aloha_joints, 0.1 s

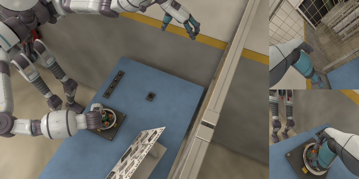R joints 92 45 -75 89 113 -83 -82, 673 -158 80, 0 2 -100, -52 85 2, 3, tips 24 40 133, 27 72 136, 9 56 79. L joints 127 8 -35 42 22 -100 15, 952 188 667, 7 17 -98, -98 -15 -10, 119, tips 21 14 152, 30 -130 154, 6 -130 154. Torso joints 482. Camera 1253 -597 1458, -31 45 -84, 83 56 -1
[2.211, 0.140, -0.609, 0.736, 0.378, -1.750, 0.265, 1.00, 0.021, 0.014, 0.152, 0.030, -0.130, 0.154, 0.006, -0.130, 0.154, 1.605, 0.780, -1.305, 1.556, 1.972, -1.446, -1.425, 0.03, 0.024, 0.040, 0.133, 0.027, 0.072, 0.136, 0.009, 0.056, 0.079, 0.482]

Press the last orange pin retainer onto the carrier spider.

[2.211, 0.140, -0.609, 0.738, 0.378, -1.752, 0.265, 1.00, 0.021, 0.014, 0.152, 0.030, -0.130, 0.154, 0.006, -0.130, 0.154, 1.596, 0.776, -1.307, 1.551, 1.962, -1.441, -1.429, 0.00, 0.025, 0.050, 0.129, 0.029, 0.062, 0.131, 0.009, 0.056, 0.079, 0.483]
